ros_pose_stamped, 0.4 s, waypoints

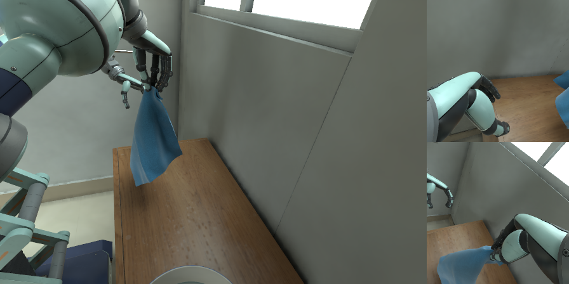R 547 -80 361, 0 0 -100, 83 56 1, 0, tips 17 37 126, 21 53 126, 2 51 127, -13 48 122. L 526 223 176, -1 -64 -77, -100 0 1, 52, tips 15 -13 125, 21 -80 126, 4 -80 125, -12 -81 122. Camera 473 -627 548, 37 76 -53, 92 -37 11
right_pose: {position: {x: 0.5473, y: -0.0801, z: 0.3613}, orientation: {x: 0.467, y: 0.884, z: 0.002, w: 0.002}}
right_gripper: {position: 0.0000}
right_thumb: {thumb_x: 0.0165, thumb_y: 0.0372, thumb_z: 0.1257}
right_index: {index_x: 0.0212, index_y: 0.0532, index_z: 0.1263}
right_middle: {middle_x: 0.0024, middle_y: 0.0512, middle_z: 0.1275}
right_ring: {ring_x: -0.0128, ring_y: 0.0477, ring_z: 0.1219}
left_pose: {position: {x: 0.5258, y: 0.2226, z: 0.1757}, orientation: {x: 0.665, y: -0.664, z: 0.235, w: 0.246}}
left_gripper: {position: 0.0518}
left_thumb: {thumb_x: 0.0146, thumb_y: -0.0131, thumb_z: 0.1246}
left_index: {index_x: 0.0205, index_y: -0.0797, index_z: 0.1256}
left_middle: {middle_x: 0.0039, middle_y: -0.0801, middle_z: 0.1254}
left_ring: {ring_x: -0.0124, ring_y: -0.0807, ring_z: 0.1216}

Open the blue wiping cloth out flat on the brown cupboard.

right_pose: {position: {x: 0.5457, y: -0.0805, z: 0.3604}, orientation: {x: 0.327, y: 0.945, z: 0.001, w: 0.002}}
right_thumb: {thumb_x: 0.0210, thumb_y: 0.0809, thumb_z: 0.1011}
right_index: {index_x: 0.0186, index_y: 0.0277, index_z: 0.1130}
right_middle: {middle_x: 0.0058, middle_y: 0.0352, middle_z: 0.1179}
right_ring: {ring_x: -0.0127, ring_y: 0.0479, ring_z: 0.1217}
left_pose: {position: {x: 0.5260, y: 0.2227, z: 0.1754}, orientation: {x: 0.665, y: -0.664, z: 0.235, w: 0.246}}
left_gripper: {position: 0.0515}
left_thumb: {thumb_x: 0.0151, thumb_y: -0.0134, thumb_z: 0.1248}
left_middle: {middle_x: 0.0039, middle_y: -0.0802, middle_z: 0.1254}
left_ring: {ring_x: -0.0124, ring_y: -0.0809, ring_z: 0.1216}
